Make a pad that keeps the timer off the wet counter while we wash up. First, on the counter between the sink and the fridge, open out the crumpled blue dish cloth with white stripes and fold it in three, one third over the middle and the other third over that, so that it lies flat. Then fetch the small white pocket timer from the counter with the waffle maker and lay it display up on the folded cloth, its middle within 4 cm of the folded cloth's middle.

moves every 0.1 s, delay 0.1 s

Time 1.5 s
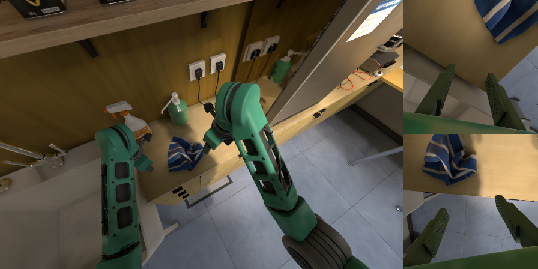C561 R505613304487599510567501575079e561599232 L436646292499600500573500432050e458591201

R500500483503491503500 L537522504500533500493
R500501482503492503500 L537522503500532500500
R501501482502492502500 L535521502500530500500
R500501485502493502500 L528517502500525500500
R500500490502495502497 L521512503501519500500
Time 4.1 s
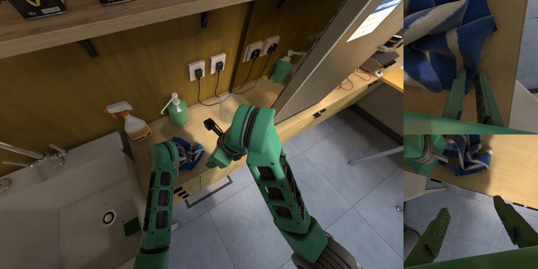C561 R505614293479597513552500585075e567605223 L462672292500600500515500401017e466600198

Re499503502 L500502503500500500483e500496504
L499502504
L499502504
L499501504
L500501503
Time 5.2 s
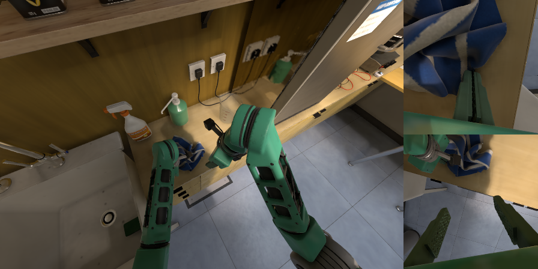C561 R505613293479597513552500585075e567607223 L461671295500600501517501401001e465599200

R501494498504499508500e507510491 L492453499506484503500
R502493498505499509500e510511488 L490442500507481504500
R501493497506499510500 L489439500507480504500
R500494498506499509500 L489438500508479504500
R498493497506499509500 L489438500509478504500
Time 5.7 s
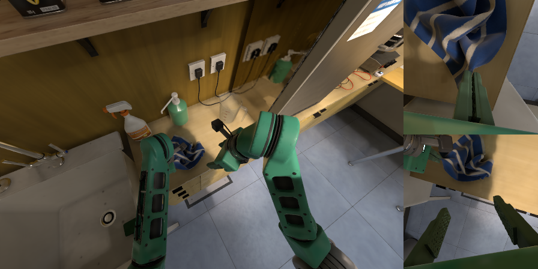C561 R506610292465591520551500586075e571612218 L457645295492599511544513411001e466594193

R496494496505500508500 L490441499509476505500
R494495494504500507500 L490442499509474505500
R491495493503499506500 L490442500510473505500
R490495493503499506500 L489442500511473505500
R490495493503500505500 L489444500511473505500
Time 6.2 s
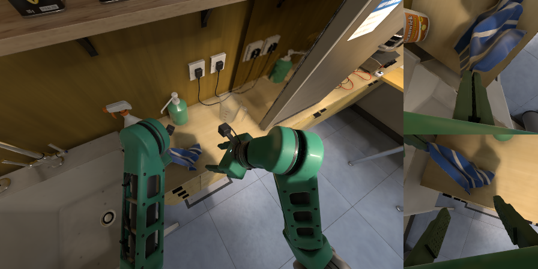C561 R504607289455585526550500586075e573617215 L452619294479596520572529436001e467590192

R491496493503500505500 L490443499510473505500
R491496493503499506500 L490444499510473506500
R490496494504499506500 L490443499510473506500
R491496493503499506500 L490445499510474505500
R491496494503500505500 L490449499510476505500
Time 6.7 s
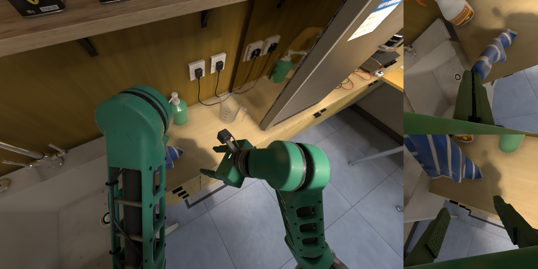C561 R499605286446578531549500587075e576620212 L447589294459588523588545485001e469582200

R493496496502500504500 L493461499508481504500
R495497496502500503500 L496473499505487503500
L497486499502493501500
hold
hold
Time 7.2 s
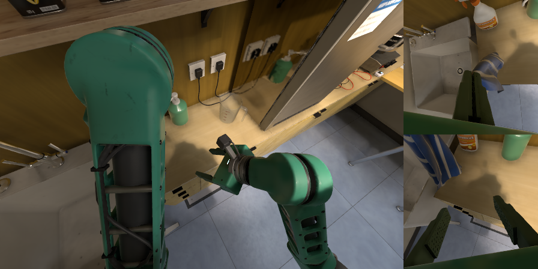C561 R496603284442574533549500587075e578621210 L444574293450584520586549511001e470576204

Le500513507
Le500513507
hold
hold
hold
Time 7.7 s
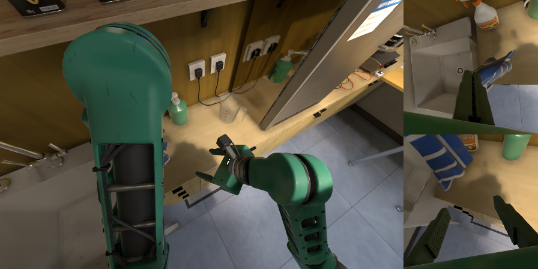C561 R496604284442574533549500587075e578621210 L444574293450584520586549511001e470578206

hold
hold
hold
hold
hold
